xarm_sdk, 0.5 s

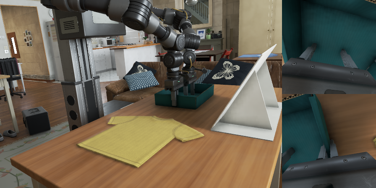R 484 -3 22, 0 -2 -100, -9 -100 2, 9. L 500 177 15, 1 0 -100, -9 -100 0, 80. Base. Camera 861 -962 338, -49 84 -24, 87 49 -8
right.set_servo_cartesian([484.4, -3.2, 22.4, 179.1, -0.1, -4.9])
right.set_gripper_position(66)
left.set_servo_cartesian([499.5, 176.6, 14.8, -180.0, -0.3, -5.4])
left.set_gripper_position(619)
base.move(0.0, 0.0, 0.0)

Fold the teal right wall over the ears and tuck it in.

right.set_servo_cartesian([485.5, -6.5, 16.9, 169.9, -0.1, -5.1])
right.set_gripper_position(32)
left.set_servo_cartesian([499.1, 177.7, 1.8, -179.9, -0.1, -5.4])
left.set_gripper_position(621)
